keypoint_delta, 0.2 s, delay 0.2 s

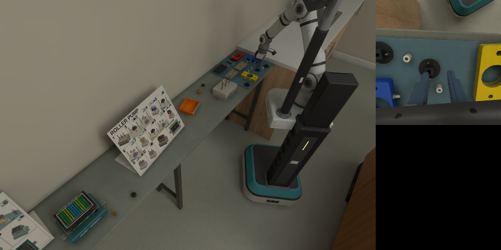R 546 1017 1493, 0 100 0, -53 0 -85, 29. Base. Camera 1947, 0 75 66, 100 0 0

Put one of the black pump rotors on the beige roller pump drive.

R507512516504500500502500501 B500500500
